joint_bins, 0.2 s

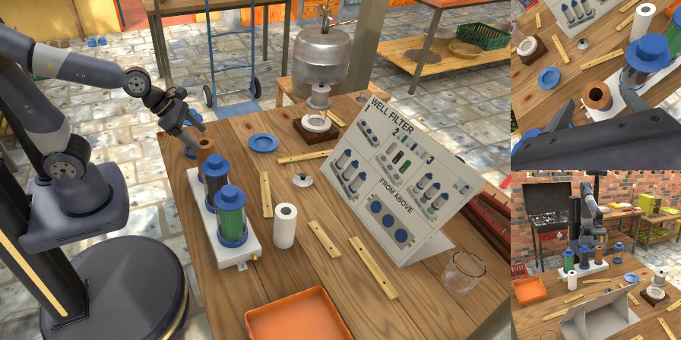R joints 10 -5 116 -16 32 -156, 428 -94 200, 58 -24 -78, -39 -92 -1, 85. Torso joints 405. Camera 293 -897 782, 27 70 -67, 93 -36 0

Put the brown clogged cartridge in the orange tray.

130 145 135 116 105 140 196 128
